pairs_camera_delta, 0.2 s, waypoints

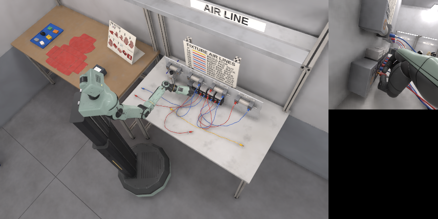R 258 -153 2232, 72 24 65, 63 17 -76, 0, tips 22 42 129, 25 67 131, 8 54 74, -13 52 66. Base. Camera 1925, -15 -49 -86

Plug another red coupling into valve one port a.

position x=+1 y=-3 z=+0 rotation rx=+0.0 ry=+0.0 rz=-0.1 thumb thumb_x=+4 thumb_y=+13 thumb_z=-7 index index_x=+3 index_y=-13 index_z=-8 middle middle_x=+0 middle_y=+0 middle_z=+1 ring ring_x=+0 ring_y=+0 ring_z=+1 | base forward=+0 left=+0 turn_left=+0.0
